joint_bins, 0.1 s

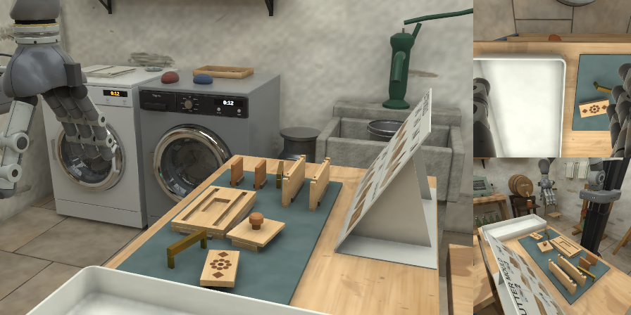R joints 8 20 -15 116 -7 53 -130, 502 -164 254, 0 0 -100, 0 100 0, 152, tips 0 -92 176, 30 90 178, 0 90 178, -30 90 178. Torso joints 863. Base. Camera 1036 -714 502, -37 87 -32, 92 39 -1

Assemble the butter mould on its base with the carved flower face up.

128 128 128 128 128 128 128 255 128 128 128 128 128 128 128 128 128 128 128 128 128 128 128 128
